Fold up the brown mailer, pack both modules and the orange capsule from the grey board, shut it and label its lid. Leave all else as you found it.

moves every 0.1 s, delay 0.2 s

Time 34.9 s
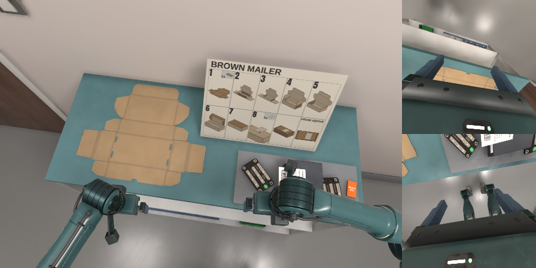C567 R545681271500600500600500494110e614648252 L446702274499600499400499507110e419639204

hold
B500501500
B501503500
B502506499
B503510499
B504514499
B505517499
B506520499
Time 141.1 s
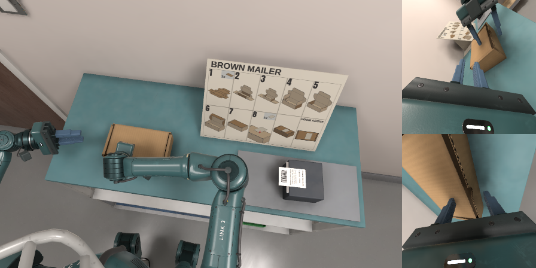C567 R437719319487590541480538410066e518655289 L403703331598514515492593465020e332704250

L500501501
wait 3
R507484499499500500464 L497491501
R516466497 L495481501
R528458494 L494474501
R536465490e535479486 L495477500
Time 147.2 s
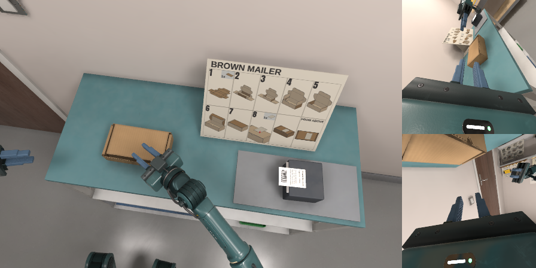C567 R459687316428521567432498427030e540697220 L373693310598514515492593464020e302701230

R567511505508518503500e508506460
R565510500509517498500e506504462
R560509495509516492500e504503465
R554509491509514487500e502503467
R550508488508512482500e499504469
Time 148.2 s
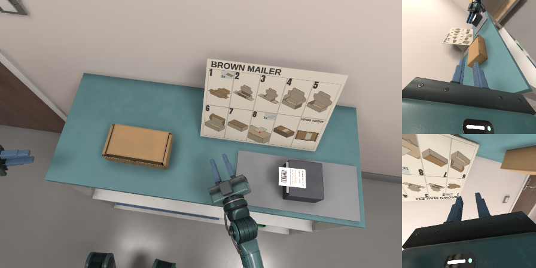C567 R518696311474510596415544472030e544700184 L373693310598514515492593464020e302701230

R540502479501508475500
R538500479500508476500
R535498479500507476500
R532497480499507477500
R529495481498506478500
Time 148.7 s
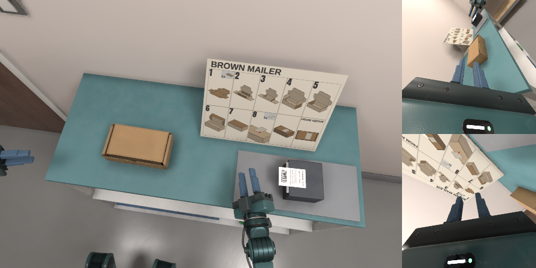C567 R538697300494514599439578485030e543696171 L373693310598514515492593464020e302700230

R527494483498505479500e499490484
R524494484498504480500e501486485
R521493485498504482500e500488487
R518493487498503484500
R516493489498503485500
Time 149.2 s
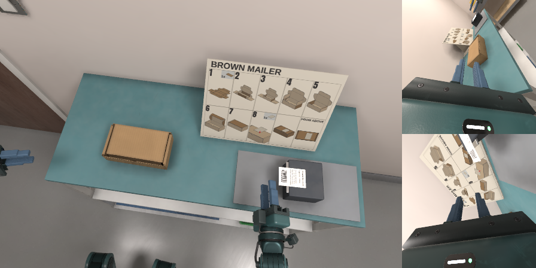C567 R552694291508517598470594486030e543691163 L373693310598514515492593464020e302701230

R513494490498502487500
R511494491498502489500
R508495493498501491500e501491495
R507496495499501493500e501493496
R504497497499501495500e500496497
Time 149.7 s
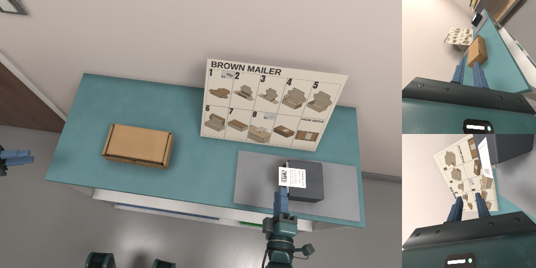C567 R559690286516517597492598484030e542687159 L373693310598514515492593464020e302700230

R503498498499501497500
R501499499
hold
hold
R500509500e497509500
R500517500e494516500
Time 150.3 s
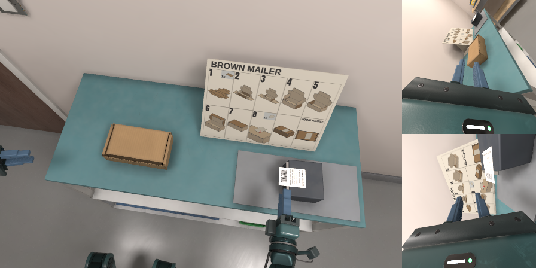C567 R560689285518518597497598483030e543686158 L373693310598514515492593464020e302700230

R501517500501500500500
R500510500
R500505500
hold
hold
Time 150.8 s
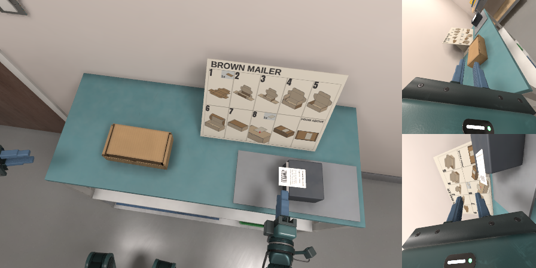C567 R560696285518517597497599483030e540691158 L373693310598514515492593464020e302701230

R500500500
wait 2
R502511504 L517501506503503507480
R504522509 L533503512505507514500
R505529511 L542503516506509517500
R505527511500500499494 L541504515506509517500
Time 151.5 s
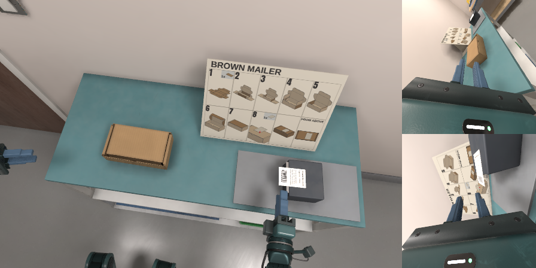C567 R561700287518517597497599483030e540693160 L379694312597522511482593468011e305700237

R505519514 L540503515507508518500
R507512519 L540503515507508518500
R508508521 L540503516507508518500
R507507520499500500476 L539503516506508517500
R505504512 L539502515506508517500
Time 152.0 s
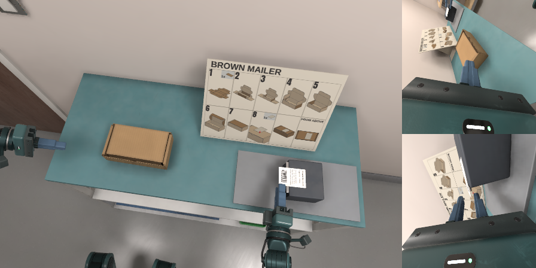C567 R564710297517517597498599483019e542698168 L402696321585553499447584486000e319694259

R502501504 L538503515506508517500
R500500500 L538502515507509517500
L538502516507509517500
L539502517507508517500
L538503517507508517500
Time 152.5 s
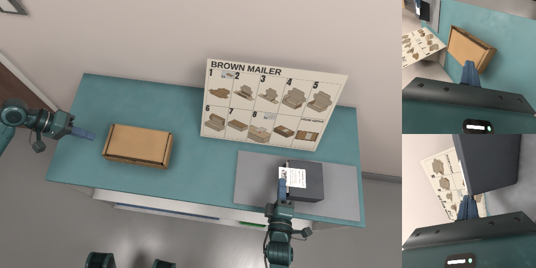C567 R565710299518517597498599483000e543698172 L422697330564577495423564505000e341683276

L538502517507508517500
L536502516506508516500
L523501510504505511500
hold
hold
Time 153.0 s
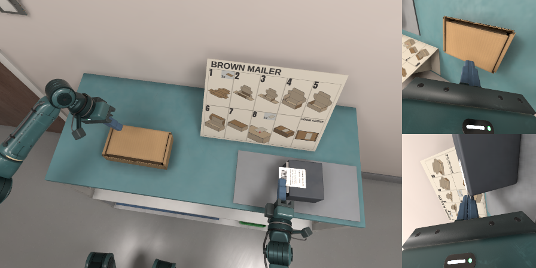C567 R565710299518517597498599483000e542698172 L437698337542590495412542520000e369667283

hold
R498498500499500502500 L502500500
R495490500 L502500500500500499500
R487472502 L501500500
R478457504500498501500
